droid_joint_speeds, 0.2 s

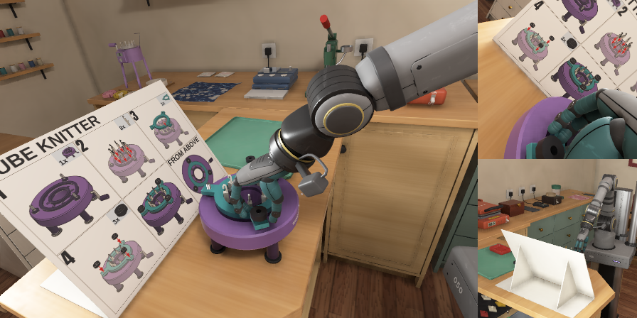R joints 9 3 7 113 -16 28 23, 507 -21 122, 0 0 -100, 98 -22 0, 36, tips 13 15 104, 18 64 105, 3 63 105. Torso joints 539. Base. Camera 439 299 425, 23 -82 -52, -97 -20 -11

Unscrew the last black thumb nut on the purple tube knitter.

[0.00, 0.00, 0.00, 0.00, -0.01, 0.00, 0.00, 0.68, -0.002, 0.025, 0.000, 0.004, -0.025, 0.000, 0.000, -0.025, 0.000, 0.000, 0.000, 0.000, 0.00]
